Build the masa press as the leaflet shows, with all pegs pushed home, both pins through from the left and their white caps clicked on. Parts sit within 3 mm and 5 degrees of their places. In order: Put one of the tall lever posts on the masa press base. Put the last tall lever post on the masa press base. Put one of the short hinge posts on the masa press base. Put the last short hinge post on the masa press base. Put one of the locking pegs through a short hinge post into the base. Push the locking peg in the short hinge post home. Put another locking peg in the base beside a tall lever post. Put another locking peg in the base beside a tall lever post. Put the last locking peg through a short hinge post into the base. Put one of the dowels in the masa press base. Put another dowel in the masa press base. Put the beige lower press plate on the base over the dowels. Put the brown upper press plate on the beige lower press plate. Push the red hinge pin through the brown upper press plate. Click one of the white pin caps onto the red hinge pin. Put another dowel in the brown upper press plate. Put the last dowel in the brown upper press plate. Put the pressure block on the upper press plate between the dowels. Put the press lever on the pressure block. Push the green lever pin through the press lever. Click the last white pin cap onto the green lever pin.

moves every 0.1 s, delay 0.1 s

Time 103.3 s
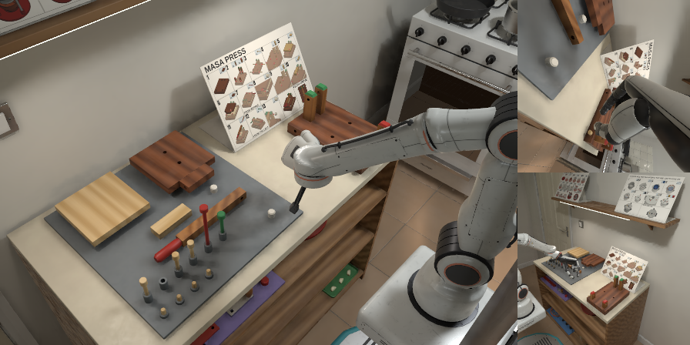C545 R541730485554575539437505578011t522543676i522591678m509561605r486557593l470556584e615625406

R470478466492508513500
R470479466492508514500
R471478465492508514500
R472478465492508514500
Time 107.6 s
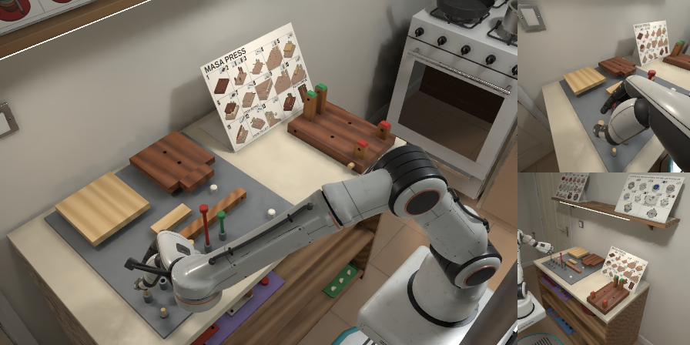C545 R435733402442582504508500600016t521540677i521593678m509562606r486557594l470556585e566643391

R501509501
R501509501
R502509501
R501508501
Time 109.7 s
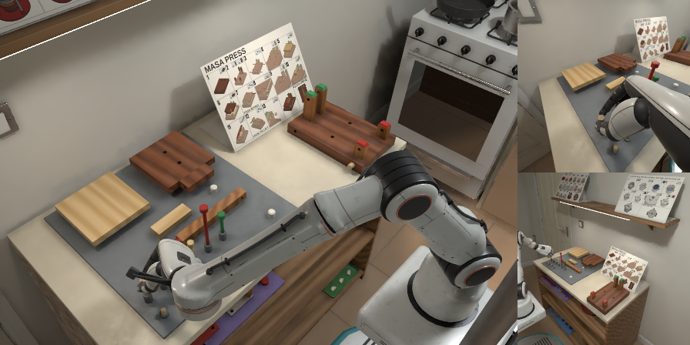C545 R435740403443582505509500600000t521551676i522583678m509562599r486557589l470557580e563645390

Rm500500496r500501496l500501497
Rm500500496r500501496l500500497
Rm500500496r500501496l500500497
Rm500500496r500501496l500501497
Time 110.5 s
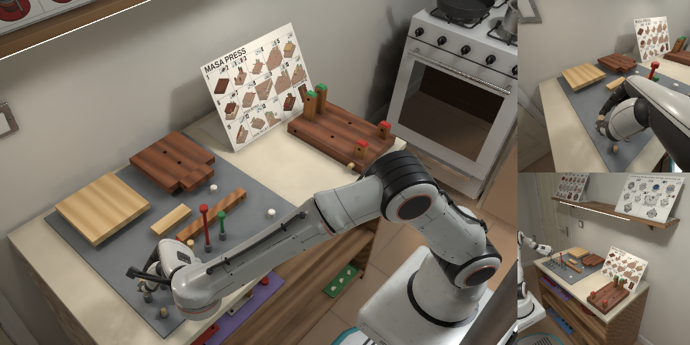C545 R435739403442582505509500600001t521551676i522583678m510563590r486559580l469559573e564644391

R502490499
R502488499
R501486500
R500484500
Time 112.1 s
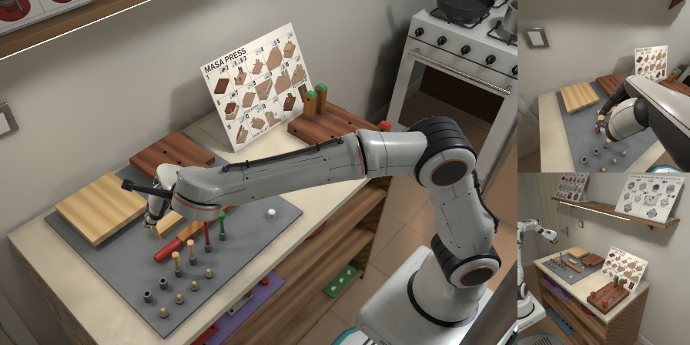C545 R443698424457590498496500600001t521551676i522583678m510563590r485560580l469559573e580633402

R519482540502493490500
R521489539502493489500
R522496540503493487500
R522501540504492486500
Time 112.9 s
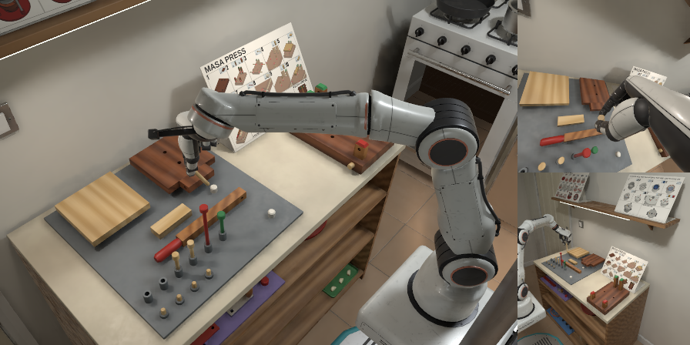C545 R463696459494600500472498596001t521551676i522583678m510563590r485560580l469559573e584632411

R523502538504492486500
R524504538504492486500
R523507537505492487500
R521511536506492487500
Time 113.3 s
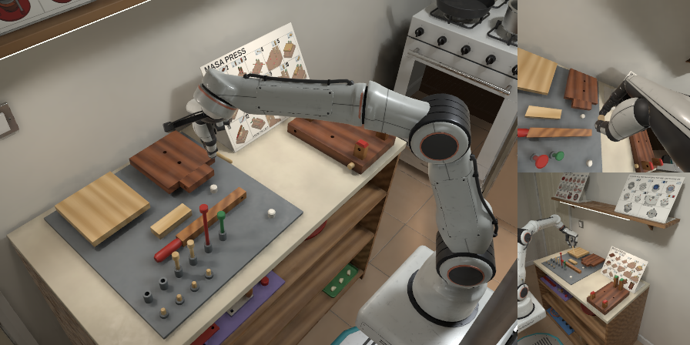C545 R474698476514599507460500591001t521551676i522583678m510563590r485560580l469559573e583633415

R520515536506493487500t504523492i504476491m499501499r500501499
R521518536507493488500
R522520535507493488500
R523521535507493488500
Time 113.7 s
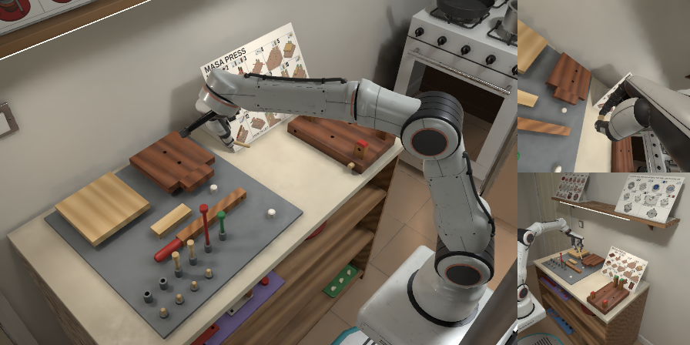C545 R483706492531593518450500586002t521551676i522583678m509564589r486561579l469560573e581634419

R523520534508493488500
R523520534508493488500
R521520534508493488500
R520520534507493489500
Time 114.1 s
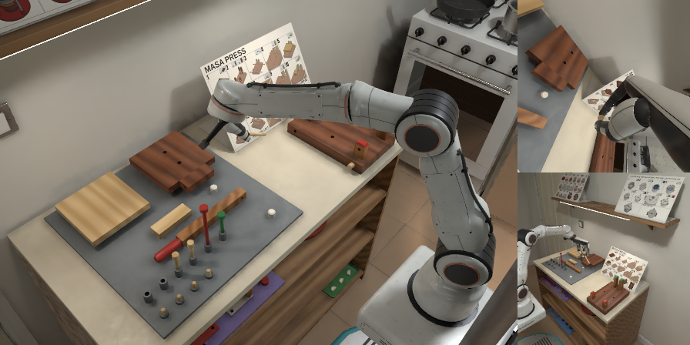C545 R493714508545584531441502581002t521551676i522583678m509564589r486561579l469560573e579635422

R522521533507493489500
R522524531507493489500
R519529530507493490500
R515532526507494491500
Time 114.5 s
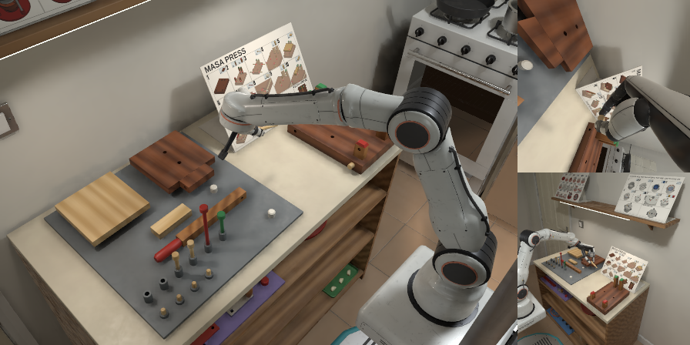C545 R502724523554572543434505575002t521551676i522583678m509564589r486561579l469560572e577638427

R513537524507495493500
R511539521506495494500
R511540519505495494500
R510540515505496495500
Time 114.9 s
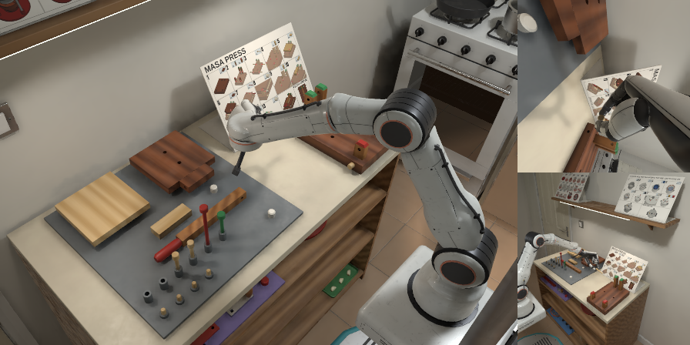C545 R507741534559561553429507570002t521551676i522583678m509564589r486561579l469560572e572643433

R508537511504497497500
R506532507
R504525504501499500500
R501515501
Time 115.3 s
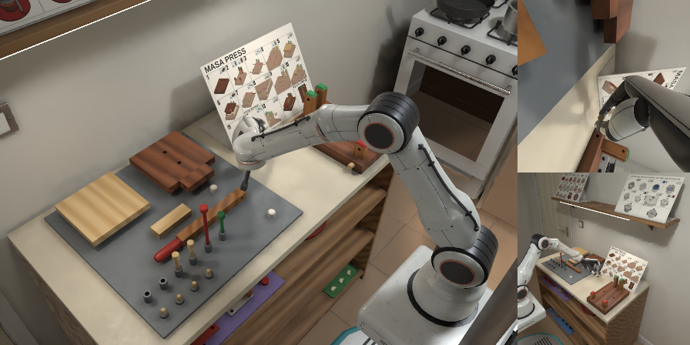C545 R510755538560557556428507569002t521551676i522583678m509564589r486561579l469560572e567648437

R501506500
hold
hold
R503500501500499501500
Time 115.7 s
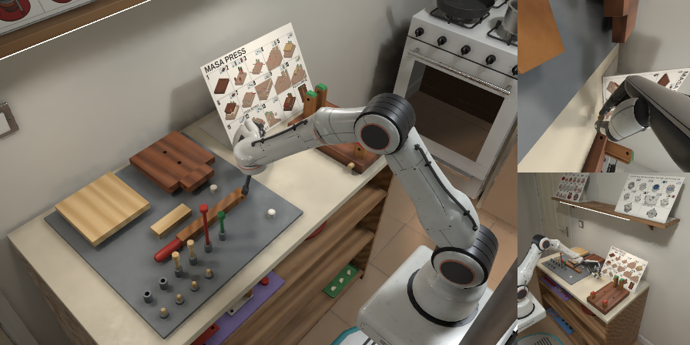C545 R510757538559557556428507569002t521551676i522583678m509564589r486561579l469560572e566649438

R505501502
R509501504500499500500
R511501506
R512501508500499500500
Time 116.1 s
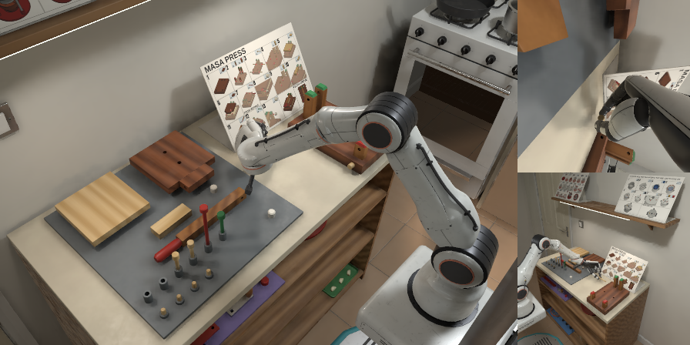C545 R512757539558558557427507568002t521551676i522583678m509564589r486561579l469560572e568648438

R512501509
R511501508
R510500508
R508499506
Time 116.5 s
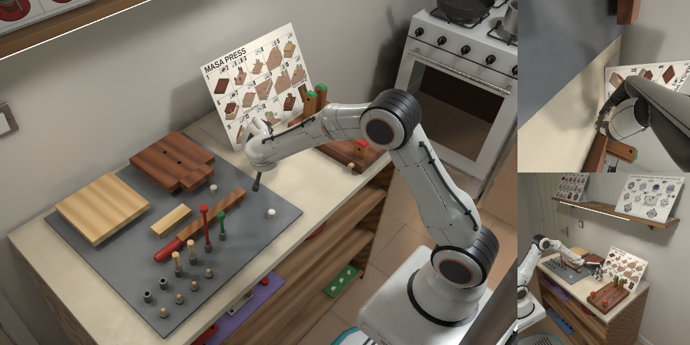C545 R517758543558558558426507567002t521551676i522583678m509564589r486561579l469560572e570648440

R505499504
R503500502
hold
hold
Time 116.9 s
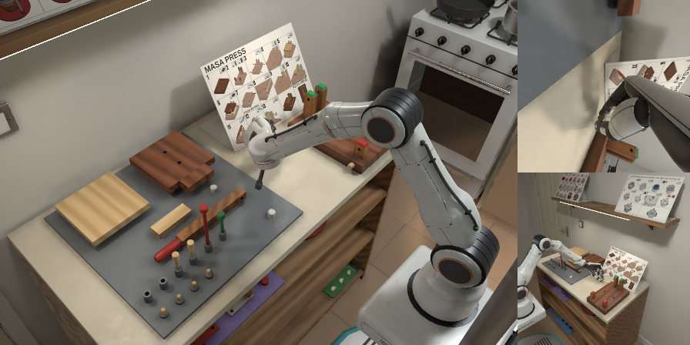C545 R518758544558558558426507567002t521551676i522583678m509564589r486561579l469560572e570647441

hold
hold
hold
R501499499
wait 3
R500499502
R500499503
R501499503
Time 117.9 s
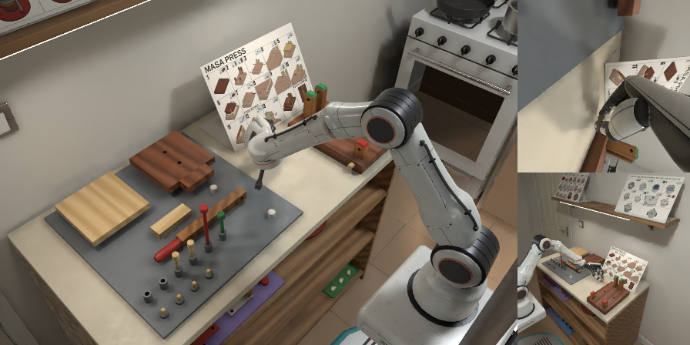C545 R518758545558558558426507567002t521551676i522583678m509564589r486561579l469560572e570648441

R502499502501500500500
R502499501
R503499501
R503499503
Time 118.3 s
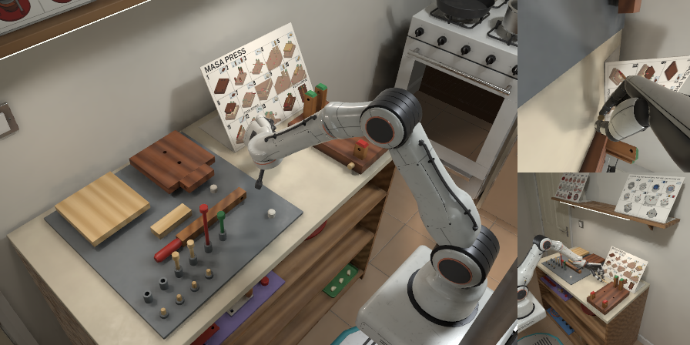C545 R518758546558557558426507567002t521551676i522583678m509564589r486561579l469560572e570648441

R503499503
R503499503
R504498503
R504498503
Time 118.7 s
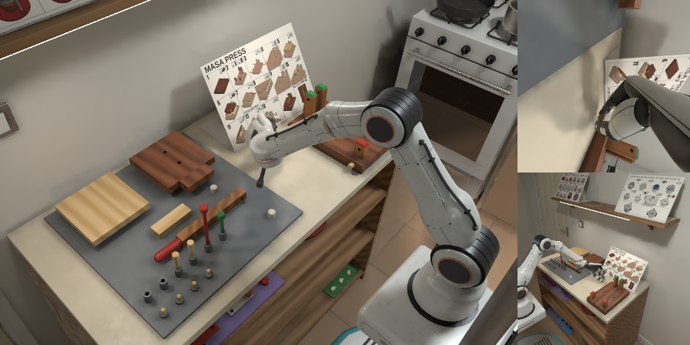C545 R519758547558557558426507567002t522551676i522583678m509564589r486561579l469560572e571648442

R504499503
hold
R502499500
hold
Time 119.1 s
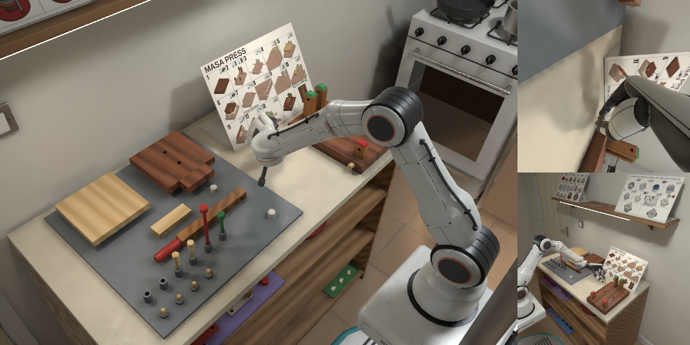C545 R520758548558557558426507567002t522551676i522583678m509564589r486561579l469560572e571648442

hold
R503499501
R505499503
R508499506
R509499508
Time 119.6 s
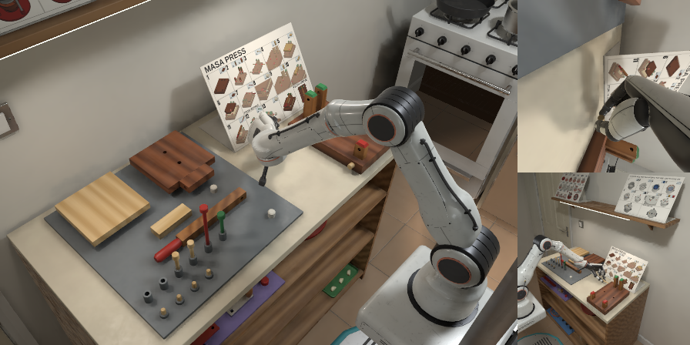C545 R521758549558557558426507567002t522551676i522583678m509564589r486561579l469560572e572648443

R510498509
R510498510
R511499510
R509499508
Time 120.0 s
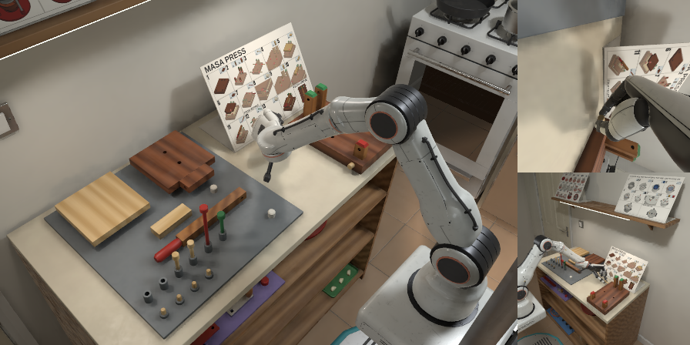C545 R525758554558557558426507567002t522551676i522583678m509564589r486561579l469560572e574647445

R507499506
R506499505
R506500505
R505500504
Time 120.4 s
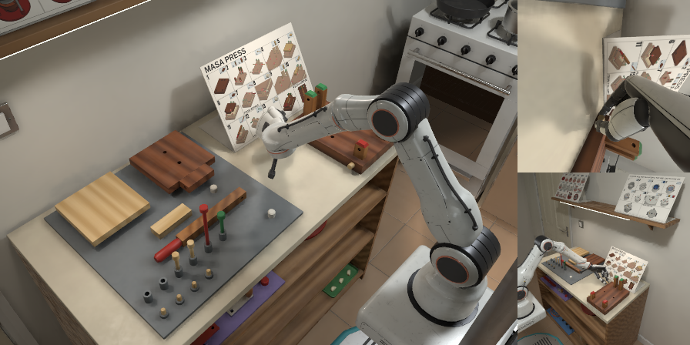C545 R528758556558557558426507567002t522551676i522583678m509564589r486561579l469560572e575647446

R504499503
R504498503
R504498503
R504499503
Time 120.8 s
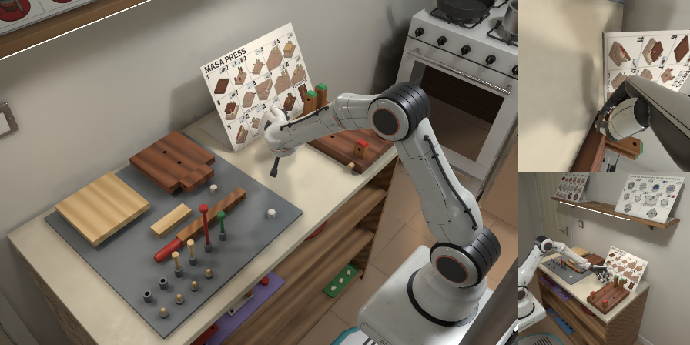C545 R530758558558557558426507567002t522551676i522583678m509564589r486561579l469560572e575647446

R504499502
R503499502
hold
hold
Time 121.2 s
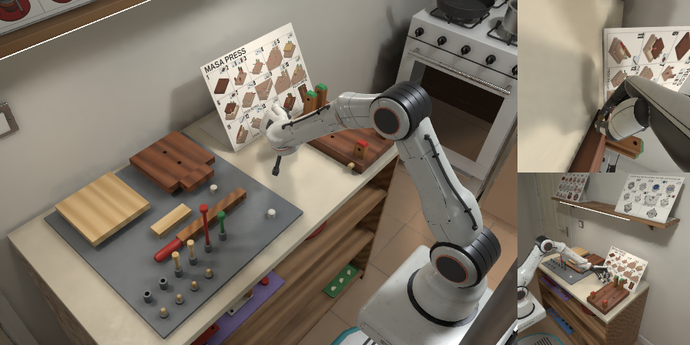C545 R530758559558557558426507567002t522550676i522583678m509564589r486561579l469560572e576647447

hold
R499500499t501512497i502488496
R498500498t499500500i500499500
Rt500499500i500501500
Rt501499500i500502500
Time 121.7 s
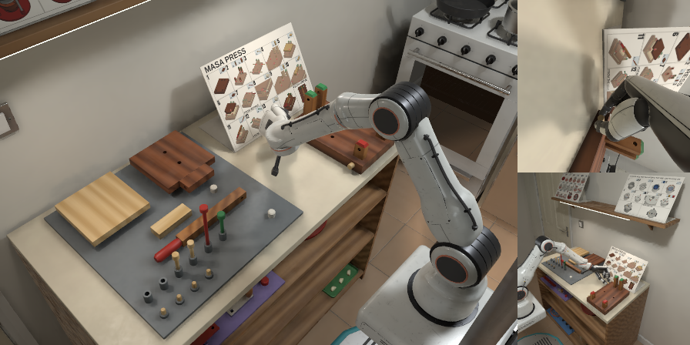C545 R530758559558557558426507567004t521549677i522584678m509564589r486561579l469560572e575648447

Rt501499499i500502499
Rt500498500i499502500
Rt500497500i499503500
Rt500498500i500502500m500500501r500500501l500500501
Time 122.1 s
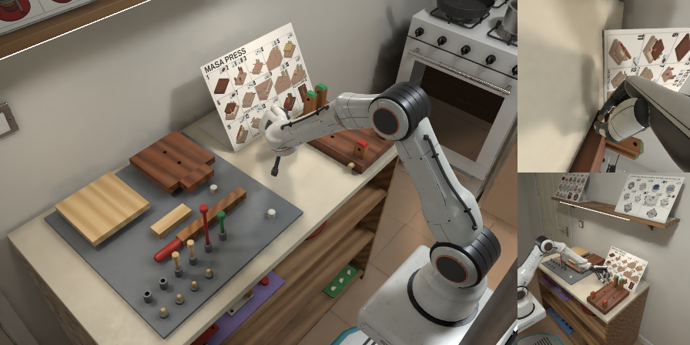C545 R530758559558557558426507567007t522547676i522587678m509564589r486561579l469560572e575648447

Rt499503500i500498500m500497517r500496514l501496512
Rt499505500i500496500
hold
Rt500499500i500495500m500501503
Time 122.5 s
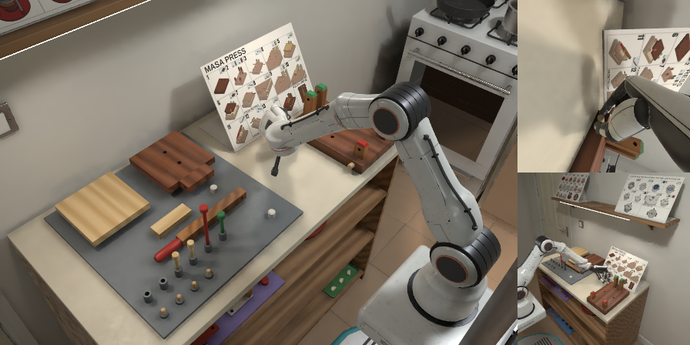C545 R530758559558557558426507567003t521548677i522585678m509561604r486557592l470555584e575648447

Rt501505499i501495499m500501500
Rt501515495i502487495m500500496r500501497l501501497
Rt503525492i504480492m500499495r500500496
Rt503525491i504478491m500500495r500500496l501501496
